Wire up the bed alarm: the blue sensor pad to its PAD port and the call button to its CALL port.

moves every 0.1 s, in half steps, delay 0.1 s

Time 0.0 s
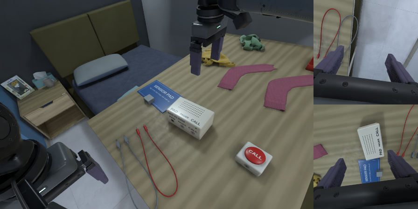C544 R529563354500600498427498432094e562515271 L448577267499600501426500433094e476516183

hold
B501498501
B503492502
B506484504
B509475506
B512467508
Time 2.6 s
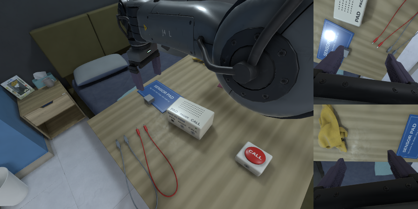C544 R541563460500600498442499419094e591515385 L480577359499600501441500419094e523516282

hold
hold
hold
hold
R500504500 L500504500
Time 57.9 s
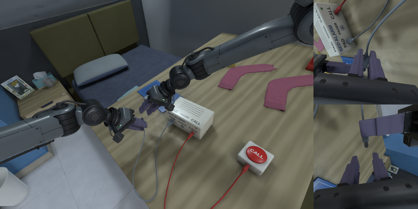C544 R468614359427568491437428472032e579531338 L465621341557578525420560494015e390539263

R517532570500508469500 L457506565505546536500
R517530570500508469500 L454508570505548538500
R518528573500508469500 L457516573505550538500
R521526569500508469500 L463528576503552535500
R519524569500508469500 L470538580503552535500
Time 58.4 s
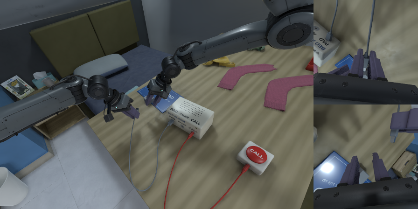C544 R473622378448585496417449478032e572537347 L452623360537592510411532534015e387548288

R519524569500508469500 L476544583501552535500
R519522571500510469500 L480546580501550535500
R519522571500510469500 L483546576502548533500
R517520569500508469500 L490540563501538525500
R518520567500508469500 L501530545499520514500
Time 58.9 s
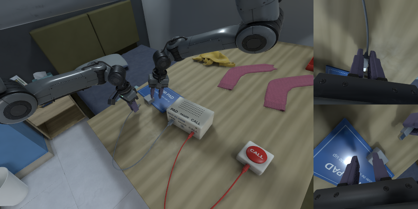C544 R478628398474597500404475486032e560544358 L446634383508600501432505574015e393549323

R517520560501508472500 L511518527501508506500
R515518550500506478500 L514506513
R512518535499504484500 L513500507
R506520520 L511498508
R505516507 L509498506
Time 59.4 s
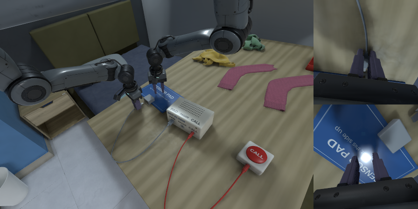C544 R482634413497600500400497492032e546547368 L448638391501600501440500580015e398546333

R502508500500500498500 L506500503
L502500500
hold
hold
hold
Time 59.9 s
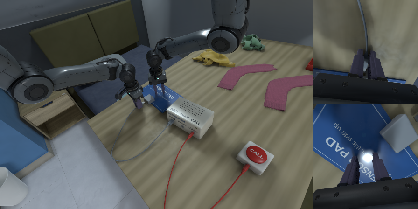C544 R482636414499600500400499492032e546547369 L449638392501600501440500580015e399546334

R502508500
R502514500
R500514500
R498512500
R498512500
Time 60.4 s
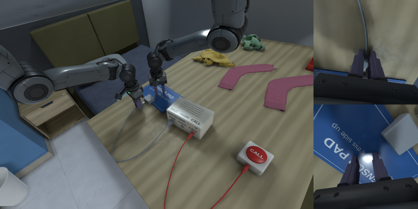C544 R483638414499600500400499492032e546547370 L449638392501600501440500580015e399546334

R498516500
hold
R500516500
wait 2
L500498502
L499498504
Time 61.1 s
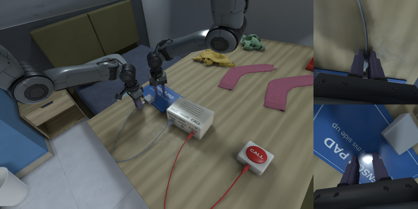C544 R483638414499600499400499492032e545547370 L449638392501600501440500580015e399546334

L500496508498500498500
L500498508
L502498509
L505498507
L505498505
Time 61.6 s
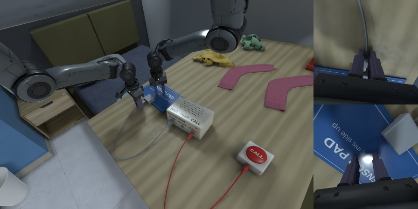C544 R483638414499600499400499492032e545547370 L450638394502600500440501580015e401546336

L507498505
L507500505
L509498508
L507498507
L508498510
